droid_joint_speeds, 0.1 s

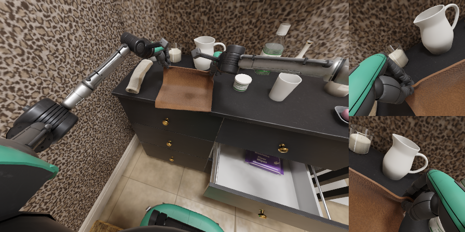R joints 104 16 -107 78 40 -47 92, 684 47 930, 31 21 -93, 95 2 32, 0, tips 13 43 122, 17 56 125, 3 54 125, -12 49 122, -27 51 110. L joints 58 43 -37 85 47 -54 27, 694 252 936, 27 -20 -94, -96 1 -27, 0, tips 14 -40 124, 20 -50 125, 3 -50 126, -12 -47 122, -28 -49 110. Torso joints 220. Base. Head 18 42. Camera 144 26 1265, 60 23 -77, 31 -95 -5

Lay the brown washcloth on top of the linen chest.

[-0.05, 0.10, -0.03, 0.28, -0.43, -0.11, 0.29, 1.00, 0.000, 0.000, 0.000, 0.000, 0.000, 0.000, 0.000, 0.000, 0.000, 0.000, 0.000, 0.000, 0.000, 0.000, 0.000, -0.27, 0.23, 0.04, 0.37, -0.15, 0.28, 0.22, 1.00, 0.000, 0.000, 0.000, 0.000, 0.000, 0.000, 0.000, 0.000, 0.000, 0.000, 0.000, 0.000, 0.000, 0.000, 0.000, 0.000, 0.000, 0.000, 0.00, 0.00, 0.00]
